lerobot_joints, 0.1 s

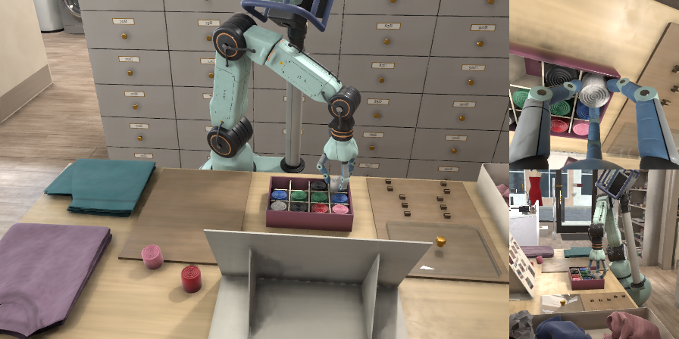R joints -66 2 113 -12 60 -4, 176 354 73, -3 2 -100, 25 97 1, 41, tips 0 -29 147, 25 15 146, -24 14 146. Torso joints 81. Base. Camera 1353 251 822, -85 -10 -52, -12 99 -1
{"j1.pos": -66.2, "j2.pos": 2.1, "j3.pos": 112.5, "j4.pos": -11.6, "j5.pos": 60.1, "j6.pos": -4.2, "grip.pos": 29, "thumb_x.pos": 0.0, "thumb_y.pos": -28.6, "thumb_z.pos": 146.5, "index_x.pos": 25.2, "index_y.pos": 14.6, "index_z.pos": 146.3, "middle_x.pos": -24.2, "middle_y.pos": 14.1, "middle_z.pos": 146.4, "t1.pos": 80.5, "forward.pos": 0.0, "left.pos": 0.0, "turn_left.pos": 0.0}

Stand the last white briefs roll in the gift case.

{"j1.pos": -66.1, "j2.pos": 2.1, "j3.pos": 112.8, "j4.pos": -11.7, "j5.pos": 59.7, "j6.pos": -4.1, "grip.pos": 19, "thumb_x.pos": 0.0, "thumb_y.pos": -19.9, "thumb_z.pos": 143.1, "index_x.pos": 14.2, "index_y.pos": 7.0, "index_z.pos": 141.6, "middle_x.pos": -13.8, "middle_y.pos": 8.2, "middle_z.pos": 142.7, "t1.pos": 80.5, "forward.pos": 0.0, "left.pos": 0.2, "turn_left.pos": 0.0}
